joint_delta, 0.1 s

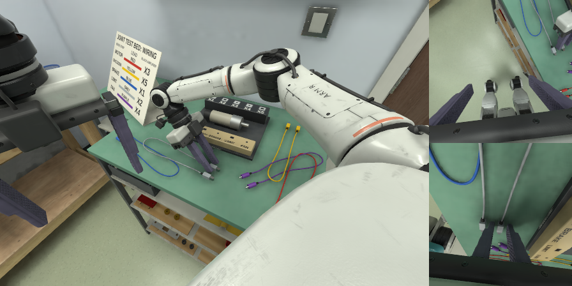R joints 89 31 -111 66 106 -104 13, 434 -295 19, -54 -20 -82, 35 -94 0, 28. L joints 112 12 -84 95 -67 98 -94, 373 -10 245, 0 0 -100, 0 -100 0, 128. Torso joints 356. Base. Head -40 44. Camera 133 -53 489, 55 -47 -69, -65 -76 0

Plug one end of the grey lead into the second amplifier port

R499500500500499501500472 B500500500
